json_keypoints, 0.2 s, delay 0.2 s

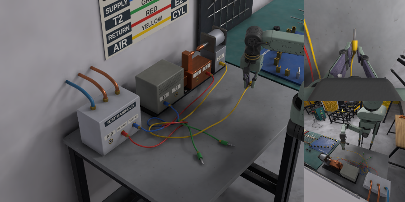R 596 -243 888, 3 -11 -99, -97 -26 0, 14. Base. Camera -209 1254 2048, 55 -59 -60, -75 -66 -4
{"arm": {"points": [592.2, -229.6, 1007.0, 612.8, -238.2, 887.8, 579.6, -247.0, 887.7]}, "base": [0.0, 0.0, 0.000]}

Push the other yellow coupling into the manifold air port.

{"arm": {"points": [593.6, -224.3, 1013.4, 607.0, -234.6, 894.1, 587.7, -239.9, 894.1]}}
